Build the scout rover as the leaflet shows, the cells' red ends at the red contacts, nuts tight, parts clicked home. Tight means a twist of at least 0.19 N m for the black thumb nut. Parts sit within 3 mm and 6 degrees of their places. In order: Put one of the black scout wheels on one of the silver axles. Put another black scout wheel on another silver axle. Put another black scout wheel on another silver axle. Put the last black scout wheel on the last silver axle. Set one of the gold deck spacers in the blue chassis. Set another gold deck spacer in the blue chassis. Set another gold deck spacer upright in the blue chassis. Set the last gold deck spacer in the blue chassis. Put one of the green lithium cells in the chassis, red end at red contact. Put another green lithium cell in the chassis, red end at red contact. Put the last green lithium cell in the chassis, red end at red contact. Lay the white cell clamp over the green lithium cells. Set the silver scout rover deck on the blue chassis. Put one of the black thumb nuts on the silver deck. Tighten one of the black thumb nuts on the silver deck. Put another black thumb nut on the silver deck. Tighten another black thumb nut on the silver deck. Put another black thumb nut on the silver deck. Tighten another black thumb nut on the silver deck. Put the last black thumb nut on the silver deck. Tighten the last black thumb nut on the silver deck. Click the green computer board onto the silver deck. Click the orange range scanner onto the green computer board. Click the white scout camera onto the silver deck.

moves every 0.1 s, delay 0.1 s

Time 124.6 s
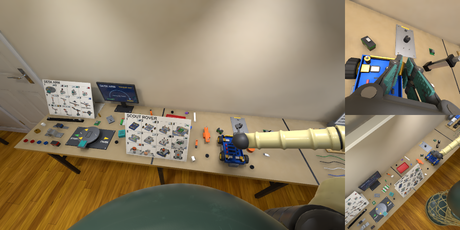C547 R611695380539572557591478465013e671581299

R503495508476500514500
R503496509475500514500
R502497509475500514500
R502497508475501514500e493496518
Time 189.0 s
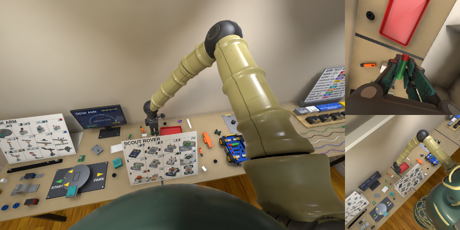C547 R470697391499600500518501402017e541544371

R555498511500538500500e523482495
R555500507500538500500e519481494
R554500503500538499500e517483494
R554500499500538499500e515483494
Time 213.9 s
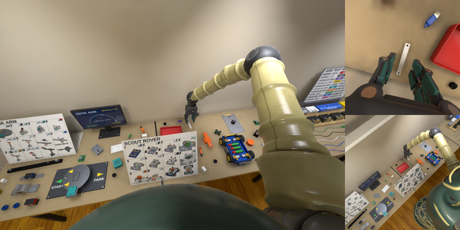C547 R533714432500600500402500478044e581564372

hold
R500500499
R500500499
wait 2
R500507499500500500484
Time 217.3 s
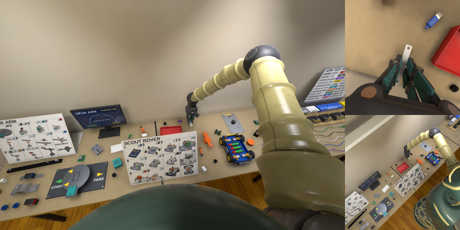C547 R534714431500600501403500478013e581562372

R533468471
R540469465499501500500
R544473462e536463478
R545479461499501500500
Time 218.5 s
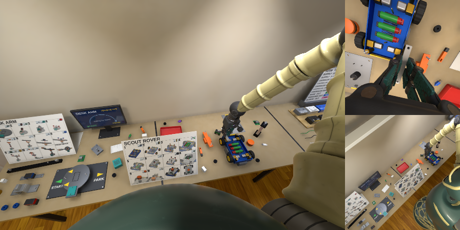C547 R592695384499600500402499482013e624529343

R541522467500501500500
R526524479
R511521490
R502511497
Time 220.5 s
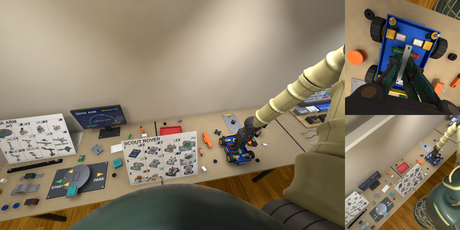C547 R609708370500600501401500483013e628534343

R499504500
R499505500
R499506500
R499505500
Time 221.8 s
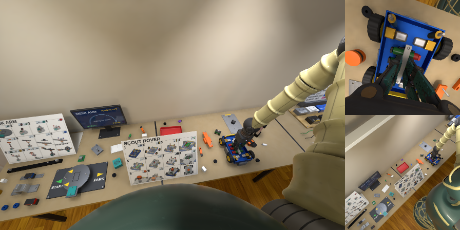C547 R609710370500600501401500483013e627536344

hold
hold
hold
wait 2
Re506502496
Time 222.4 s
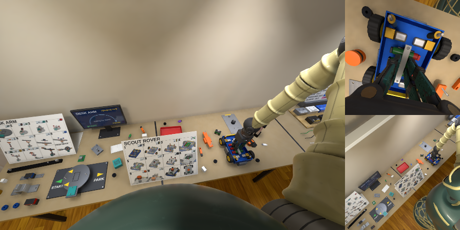C547 R609710370500600501401500483020e627536344

Re518506488
Re527510482
R500500499e529512480
Re528513479
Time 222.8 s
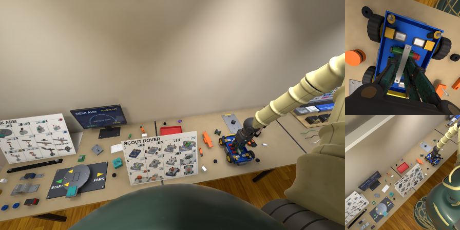C547 R609710370500600501401500483020e634538340

Re528516478
Re527516478
Re525516478
Re524518478
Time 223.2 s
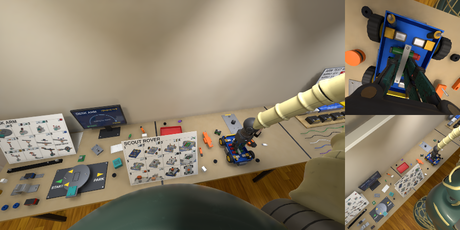C547 R609710370500600501401500483020e646545330

Re523519478
Re521519479
Re520520479
Re517520481
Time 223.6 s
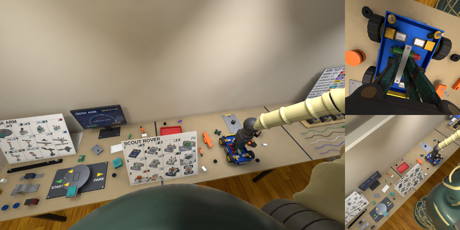C547 R609710370500600501401500483020e655553321

hold
Re504505495
hold
hold
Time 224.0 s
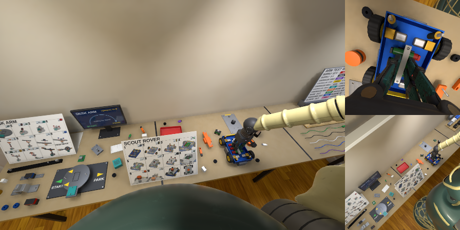C547 R609710370500600501401500483020e660558316

R500487501
R502474505500498500500
R505465519500492500500
R509464535500485500540
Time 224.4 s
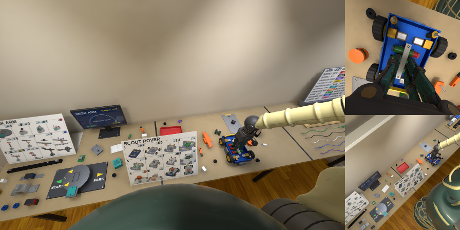C547 R609705371500600501402500482020e662556312

R513473551500478499500
R515487560499472499500
R515498562499470499500
R515504562500469500500
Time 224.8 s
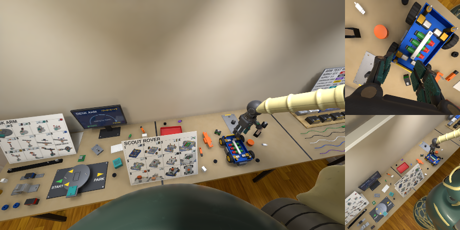C547 R615694391500600501412500452060e658551317

R514511558501469500500e476516535
R513518555501471500500e474522536
R512524553501474499500
R513528549501477499500
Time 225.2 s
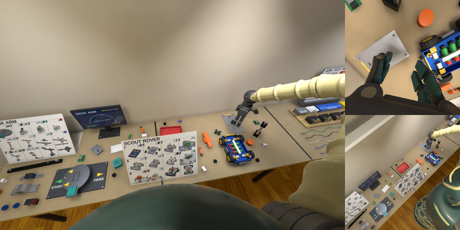C547 R621698417499600499443499418060e647559333

R511527536502484500500
R507523522502491500500
R504513510502496499500
R501504503
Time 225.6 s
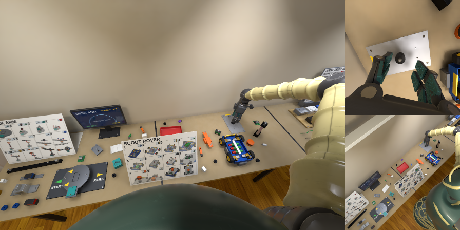C547 R625710433499600499465499406060e638573343

hold
hold
R500500499
hold
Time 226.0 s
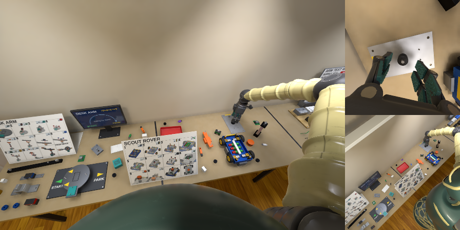C547 R625711434500600500466500406060e638574344

R500502499500500500489
R500508499
R500514499
R499517500
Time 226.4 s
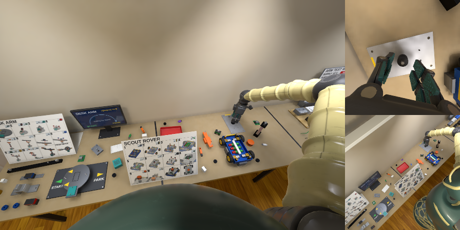C547 R625713434500600500466500406048e637575345

R499516500
R500511500
R500505500
R499502499
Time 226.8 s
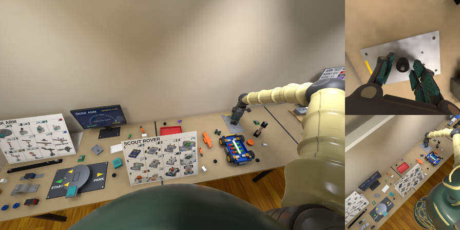C547 R626720434500600500466500406049e635580346

hold
hold
hold
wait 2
R498499499
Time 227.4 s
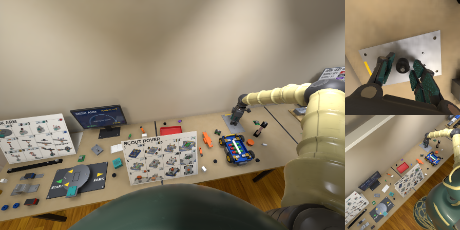C547 R626721434500600500466500406049e635581346

hold
hold
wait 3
R499499500500500500460
R499499500500500500460
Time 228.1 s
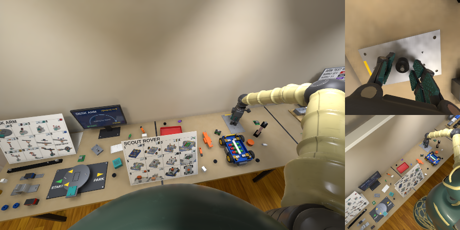C547 R625721434500600500466500406048e635581346

R499499500500500500460
R500500499500500500469
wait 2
R499499500
R499496500
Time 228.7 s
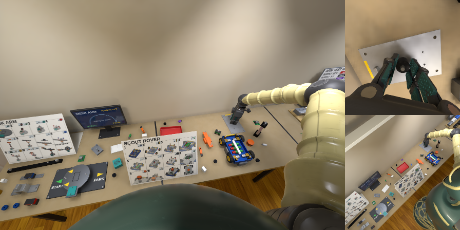C547 R625721434500600501466500406030e635581346

R499491500
R500482500
R500478499
R499483499
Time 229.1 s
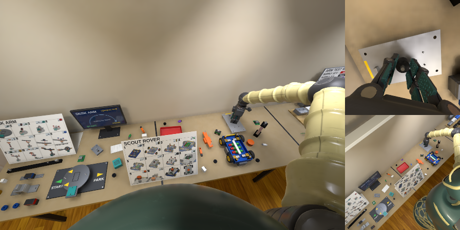C547 R625716434500600501466500406030e636578345

hold
R499498501
hold
hold
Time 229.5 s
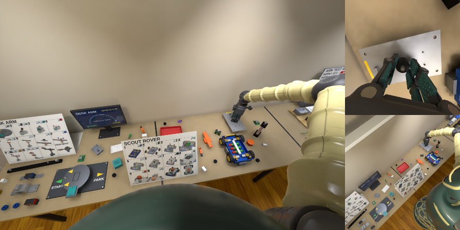C547 R625714434500600500466500406030e637576344

hold
R498488495
R497477490
R495462482e516470484
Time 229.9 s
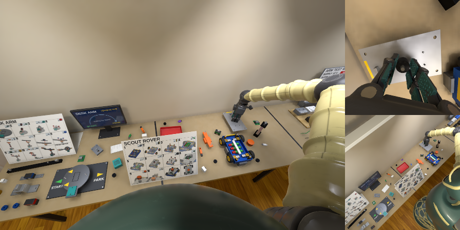C548 R625711433500600501466501406030e638574343

R493453474e521462475
R489452466
R487459457
R485470448
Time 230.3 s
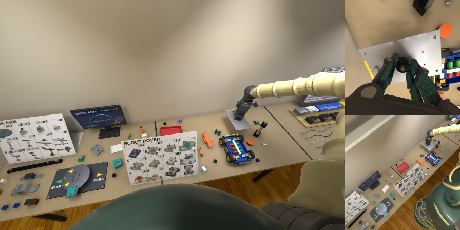C547 R621692421500600502466501406030e647560333

R484482442
R483493441
R483499442499500500500
R484501441
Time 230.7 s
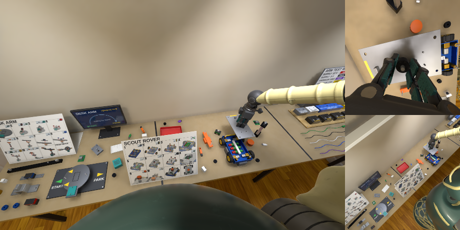C547 R615686397500600502466501406030e660553315

R485503442
R487513452
R490524465
R493527480
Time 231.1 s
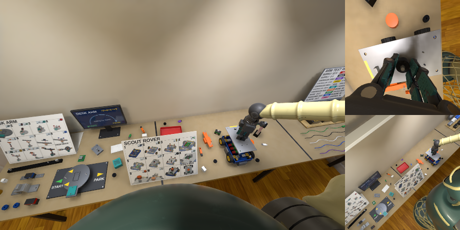C547 R609690375500600502466502406030e669558301

R496522491
R498511496
hold
hold
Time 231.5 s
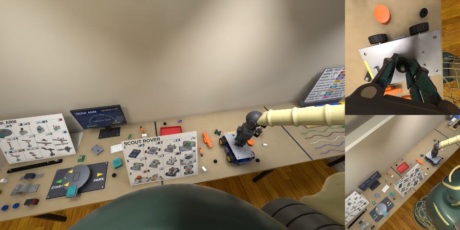C547 R608698370500600501466501406030e668560303

hold
hold
hold
hold
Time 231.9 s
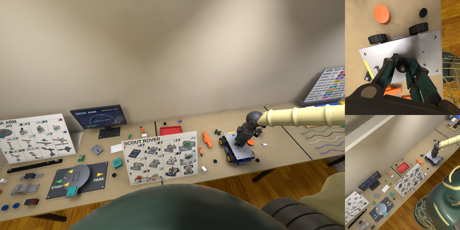C547 R608698370500600501466501406030e668560303

R500499500
hold
R499499500
hold
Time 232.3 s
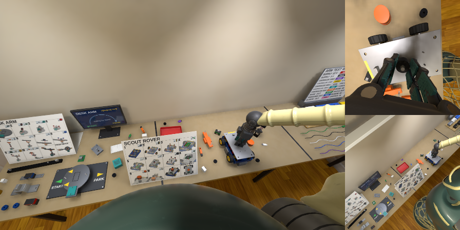C547 R608698371500600501466501406030e668560303

hold
R499499499
R499500499
hold
hold
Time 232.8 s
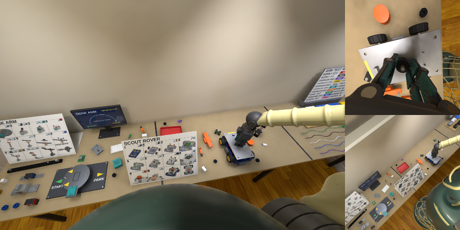C547 R608699370500600501466501406030e668560303

hold
R499499499
R499501499
R499502499500501501500
R500503500
R500504500
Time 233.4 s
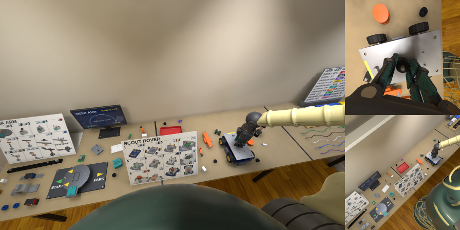C547 R608699370499600501465500406030e668560304

R499504500
R499504500
R499504500
R499503500
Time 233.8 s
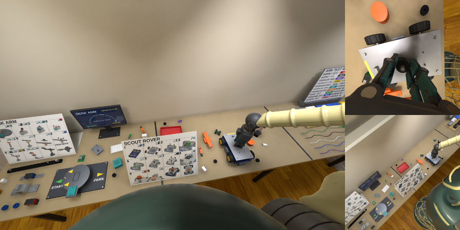C547 R608702370499600501465500406030e667561305

R499501500
hold
hold
R499498500500500500515
R499497499500500500510
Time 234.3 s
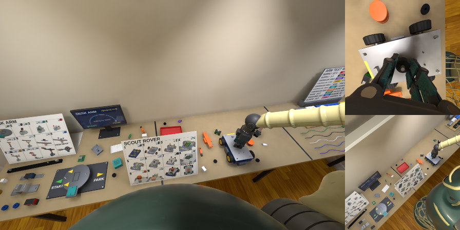C547 R608703370499600501465500406030e666561307

hold
hold
R500499500
hold
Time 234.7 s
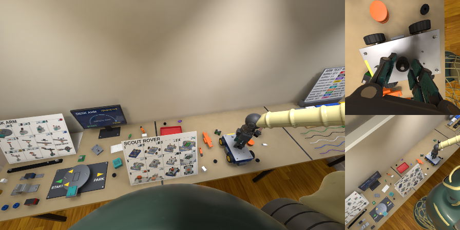C547 R608702370499600501465500406041e666561306

hold
hold
hold
R499488499
R499475498e512503476
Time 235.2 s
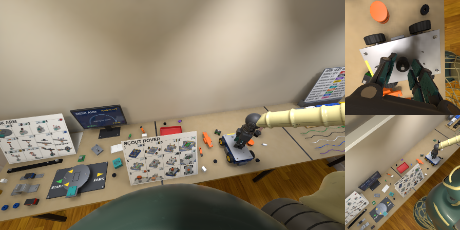C547 R608702370499600501465500406041e667561306

R500465498500498499500e520518461
R500461498500497499500e522527455
R500458500500496500509e517530459
R500457500500494500500e513538461
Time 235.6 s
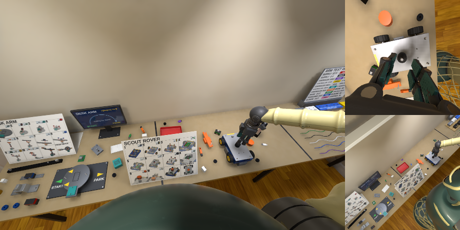C547 R608686370499600501468501405041e674568291

R500456500500494499500e510540466
R499454498499493499500e506531476
R495450498499491499500
R488447499499489499500
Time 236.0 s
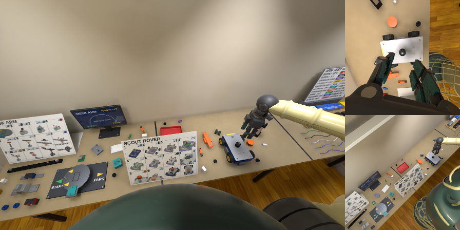C547 R608666370499600501478501402050e679585275

R477450497499489500500
R464459493500488500500
R451472490500487499500
R442482488499487499500
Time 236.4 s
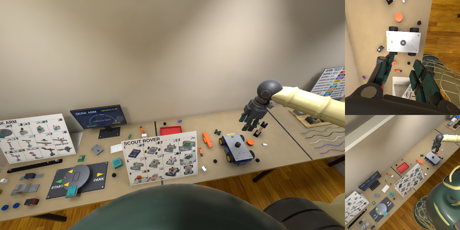C547 R596647368499600502495502400050e678581277

R438491487499486500500
R437497487500485500500
R436499485500485501500
R436499485499484501500e460457553
